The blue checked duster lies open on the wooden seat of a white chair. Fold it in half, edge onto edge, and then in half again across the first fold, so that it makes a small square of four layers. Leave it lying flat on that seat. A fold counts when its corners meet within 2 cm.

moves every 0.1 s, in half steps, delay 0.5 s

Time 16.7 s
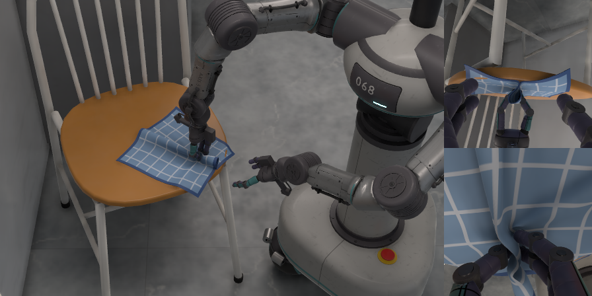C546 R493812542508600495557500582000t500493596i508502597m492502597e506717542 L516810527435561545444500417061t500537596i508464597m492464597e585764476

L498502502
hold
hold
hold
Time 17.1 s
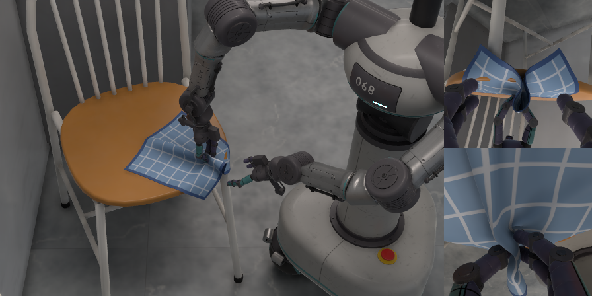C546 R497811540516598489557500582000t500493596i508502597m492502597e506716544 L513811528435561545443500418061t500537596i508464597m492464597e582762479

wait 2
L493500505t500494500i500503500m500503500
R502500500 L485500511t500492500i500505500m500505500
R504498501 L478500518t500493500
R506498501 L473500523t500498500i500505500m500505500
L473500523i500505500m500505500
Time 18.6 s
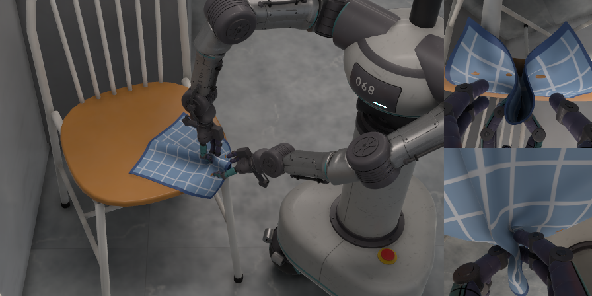C546 R498811540517598488557500582000t500493596i508502597m492502597e506716544 L504812535435562545443500418045t500530596i508473597m492473597e574758491

hold
Lt500499500i500502500m500502500
Lt500495500i500505500m500505500
hold
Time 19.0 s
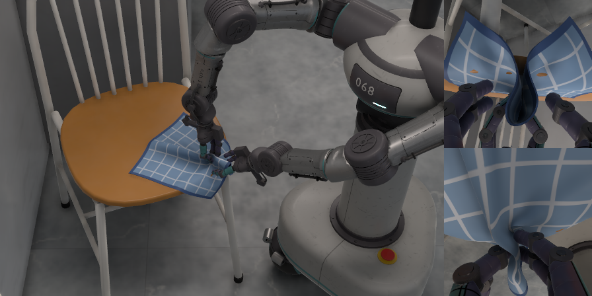C546 R498811540517598488557500582000t500493596i508502597m492502597e506715544 L504812535435561545443500418039t500526596i508476597m492476597e574758492

Lt500495500i500505500m500505500
Lt500495500i500505500m500505500
Lt500495500i500505500m500505500
Lt500495500i500505500m500505500
Lt500495500i500505500m500505500
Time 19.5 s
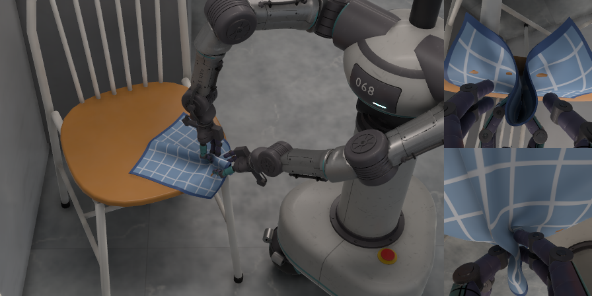C546 R498811540517598488557500582000t500493596i508502597m492502597e506715544 L504812535435561545443500418034t500523596i508478597m492478597e574758492

Lt500495500i500505500m500505500
Lt500495500i500505500m500505500
Lt500495500i500505500m500505500
Lt500495500i500505500m500505500
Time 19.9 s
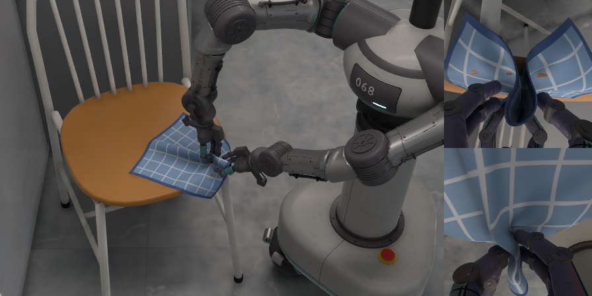C546 R498811540517598488557500582000t500493596i508502597m492502597e506715544 L504812535435561545443500418023t500518596i508483597m492483597e574758492

Lt500495500i500505500m500505500
Lt500495500i500505500m500505500
Lt500495500i500505500m500505500
Lt500495500i500505500m500505500
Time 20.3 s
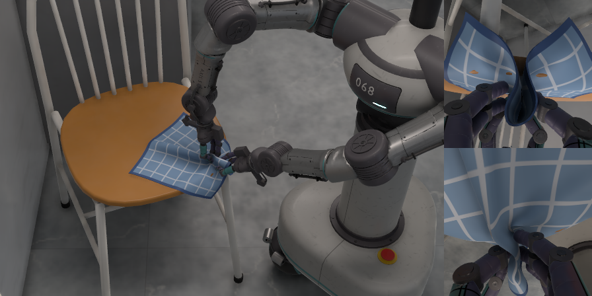C546 R498811540517598488557500582000t500493596i508502597m492502597e506715544 L504812535435561545443500418012t500512596i508489597m492489597e574758492

Lt500495500i500505500m500505500
Lt500495500i500505500m500505500
Lt500494499i500506499m500506499
Lt500493499i500507499m500507499
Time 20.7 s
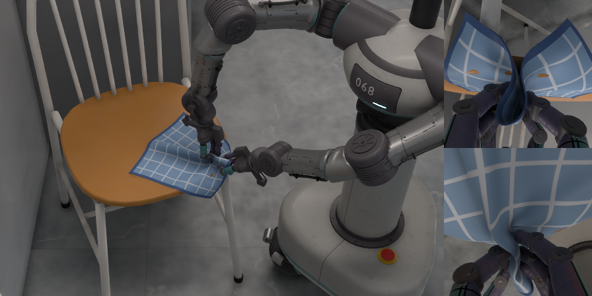C546 R498811540517598488557500582000t500493596i508502597m492502597e506715544 L504812535435561545443500418001t500507596i508494597m492494597e574758492

Lt500492496i500507497m500507497
Lt500486492i500512494m500512494
Lt500481489i500516492m500515492
hold
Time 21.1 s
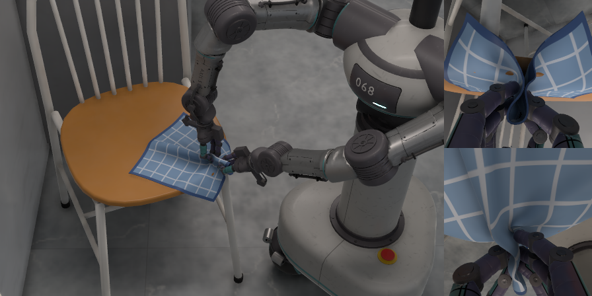C546 R498811540517598488557500582000t500493596i508502597m492502597e506716544 L504812535435561545443500418000t500505598i508496598m492496598e574758492

Li500515492
hold
hold
hold
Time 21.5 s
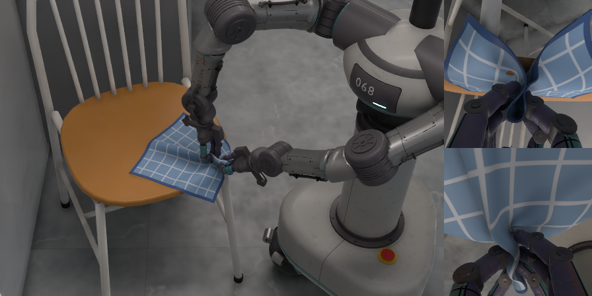C546 R498811540517598488557500582000t500493596i508502597m492502597e506716544 L504812535435561545443500418000t500504598i508497598m492498598e574758492

Rt500512494i500492495
Rt500503498i500501499m500500499
Rt500487500i500517500m500517500
Rt500477500i500526500m500527500
Rt500476500i500526500m500527500
Rt500485499i500517499m500518499
Rm500508499
hold
Rt500499500i500501500
R500498500
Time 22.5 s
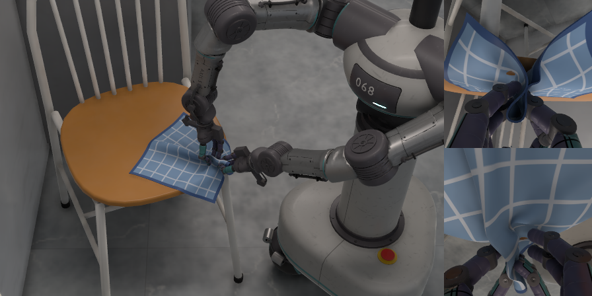C546 R498811540517598488557500582034t500476597i508522597m492522598e506715544 L504812535435561545443500418000t500504598i508497598m492498598e574758492

R500494502
R500490502
R495482503
R481470510502498502500
R466464517505496507500
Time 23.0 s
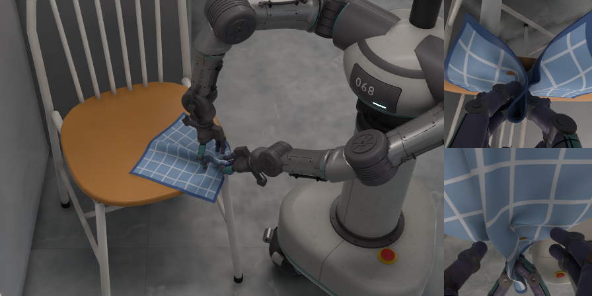C546 R498811540517598488557500582049t500470596i508530596m492529597e506715544 L504812535435561545443500418000t500504598i508497598m492498598e574758492

R447470526507494514500
R436482531511492517500
R429494534511490517500
R429502536511490517500
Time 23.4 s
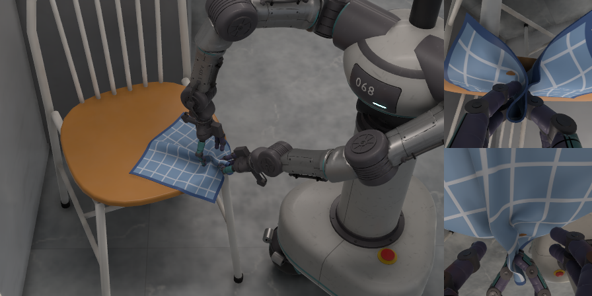C546 R495806541516598489556500583049t500469596i508530597m492529597e507712544 L504812535435561545443500418000t500504598i508497598m492498598e574758492

R435504537508494512500
R446504533505498507500
R462504525
R476504515
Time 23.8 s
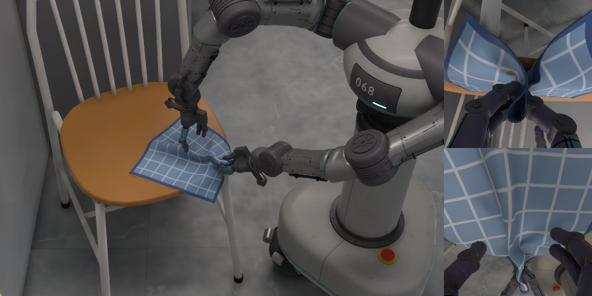C546 R481803548505600497551500586049t500469596i508530597m492529597e508712544 L504812535435561545443500418000t500504598i508497598m492498598e574758492

hold
R498500502
hold
hold
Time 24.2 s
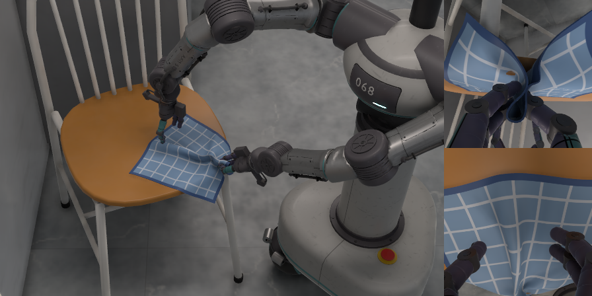C546 R471804554500600500549500587049t500469596i508530597m492529597e505717546 L504812535435561545443500418000t500504598i508497598m492498598e574758492

R500508500t500502500i500498500m500498500
R500518500t500504500i500497500m500497500
R500528500t500509500i500493500m500494500
R500534500t500501500i500499500m500499500
R498534500
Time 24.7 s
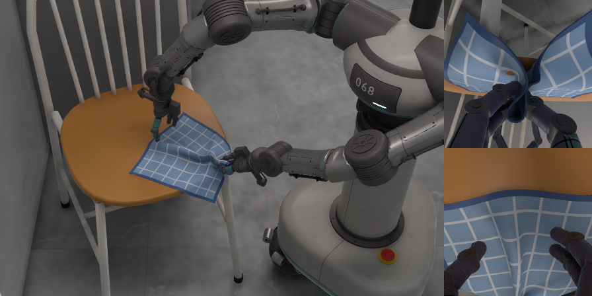C546 R470804555500600500549500587049t500469596i508530597m492529597e504718547 L504812535435561545443500418000t500504598i508497598m492498598e574758492

R500530498i500502500
R500522500
R500514500
R500506500
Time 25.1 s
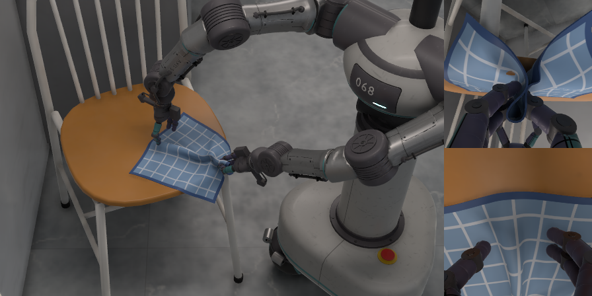C546 R470810555500600500549500587039t500475596i508526597m492526597e503723547 L504812535435561545443500418000t500504598i508497598m492498598e574758492

hold
hold
Rt500504500i500496500m500496500
Rt500505500i500495500m500495500
